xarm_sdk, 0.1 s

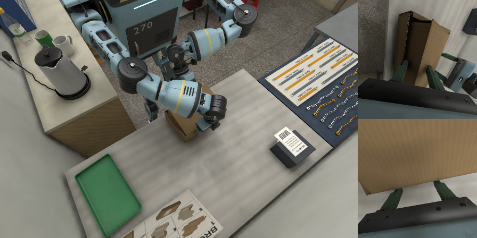R 575 -35 61, -12 1 -99, -2 100 1, 80. L 423 -12 110, 57 1 -82, 82 2 57, 48. Base. Camera 810 -320 816, -40 24 -88, 56 83 -3
right.set_servo_cartesian([574.7, -34.8, 61.4, 179.4, -6.9, -178.6])
right.set_gripper_position(620)
left.set_servo_cartesian([423.0, -12.4, 109.6, 145.3, 0.1, 91.2])
left.set_gripper_position(369)
base.move(0.0, 0.0, 0.0)

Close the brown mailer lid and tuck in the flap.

right.set_servo_cartesian([574.4, -34.7, 61.4, 179.4, -7.1, -178.5])
left.set_servo_cartesian([418.1, -12.8, 107.8, 158.2, 0.2, 91.3])
left.set_gripper_position(432)
